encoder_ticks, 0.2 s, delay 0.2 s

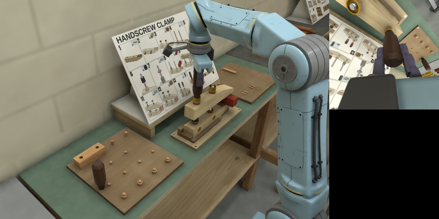R joints 13 9 -5 86 -31 103 81, 471 -125 222, 0 0 -100, -76 65 0, 29. Torso joints 299. Base. Camera 16 562 665, 53 -63 -57, -76 -65 0
2195,2156,1994,3023,1692,3216,2967,29,299,0,0,2048

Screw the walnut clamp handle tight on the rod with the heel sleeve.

2158,2144,1931,3039,1710,3212,3473,0,299,0,0,2048
